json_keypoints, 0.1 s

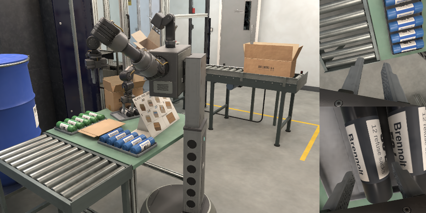R 492 -270 62, 8 -7 -99, -63 -78 0, 62. L 361 366 463, 0 0 -100, -70 -71 0, 30. Base. Camera -455 1700 826, 31 -90 -32, -95 -32 -2
{"right": {"points": [482.5, -262.4, 180.9, 517.8, -238.2, 61.5, 466.4, -302.3, 61.6]}, "left": {"points": [361.0, 365.7, 582.5, 343.3, 347.9, 462.5, 378.5, 383.6, 462.5]}, "base": [0.0, 0.0, 0.000]}

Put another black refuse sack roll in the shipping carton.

{"right": {"points": [490.2, -268.2, 161.7, 526.2, -244.0, 42.5, 474.8, -308.1, 42.3]}, "left": {"points": [360.6, 366.7, 582.3, 342.8, 348.8, 462.3, 378.0, 384.5, 462.3]}}
